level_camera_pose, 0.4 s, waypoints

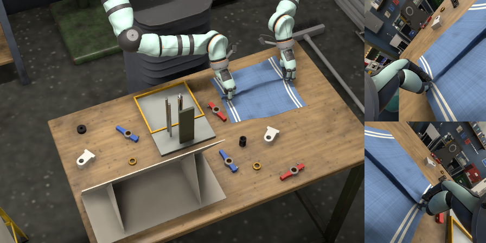R 145 1531 1290, 1 100 -2, 39 -2 -92, 0, tips 13 33 104, 18 45 105, 3 45 105. L 361 1532 1377, 2 100 -3, -38 3 92, 0, tips 12 -34 103, 17 -44 105, 4 -44 105. Base. Camera 1549, -1 79 61, 100 1 0
R536883573501600498539498408000t500500500i500500500m500500500 L590883594502600497462503592000t500500500i500500500m500500500 B500500500

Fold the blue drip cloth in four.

R536882572t501510497i499492497m500496499 Lt502491497i500507497m500502498
